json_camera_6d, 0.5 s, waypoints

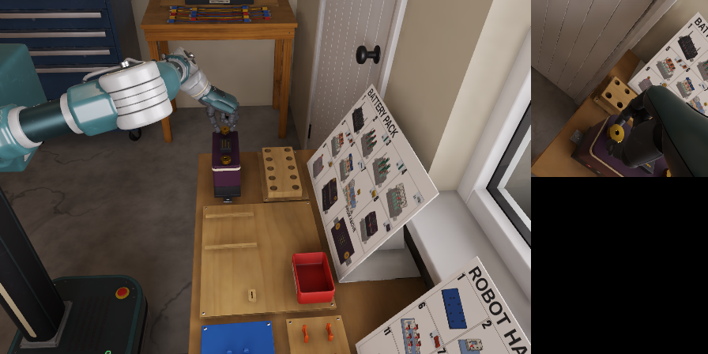R -114 -137 1126, -3 76 65, 98 -11 17, 11, tips 15 29 124, 15 65 125, 7 45 64, -10 43 56, -22 42 51. Camera 758, 2 -76 -65
{"arm": {"position": [-0.114, -0.137, 1.126], "rotation": [-0.196, -0.642, 0.741, 0.980, -0.108, 0.165], "gripper": 0.011, "thumb": [0.015, 0.029, 0.124], "index": [0.015, 0.065, 0.125], "middle": [0.007, 0.045, 0.064], "ring": [-0.010, 0.043, 0.056], "little": [-0.022, 0.042, 0.051]}}

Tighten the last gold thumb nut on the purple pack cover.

{"arm": {"position": [-0.114, -0.136, 1.126], "rotation": [-0.196, -0.642, 0.741, 0.980, -0.108, 0.166], "gripper": 0.005, "thumb": [-0.002, 0.034, 0.124], "index": [0.031, 0.060, 0.126], "middle": [0.007, 0.045, 0.068], "ring": [-0.010, 0.042, 0.059], "little": [-0.021, 0.041, 0.054]}}
